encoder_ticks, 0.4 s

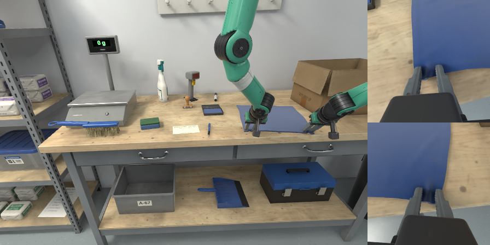R joints -60 -15 60 -61 -39 106, 209 -105 917, 65 3 -76, 4 -100 -1, 21. L joints -61 -20 63 -62 -42 111, 190 149 917, 65 3 -76, 4 -100 -1, 23. Torso joints 596. Base. Camera -640 283 1355, 87 19 -45, 20 -98 -4
1363,1883,2735,1352,1606,3249,21,1351,1821,2770,1347,1575,3307,23,596,0,0,2048

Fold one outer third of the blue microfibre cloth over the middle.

1355,1892,2722,1358,1605,3252,6,1331,1832,2759,1360,1567,3314,7,595,0,0,2048
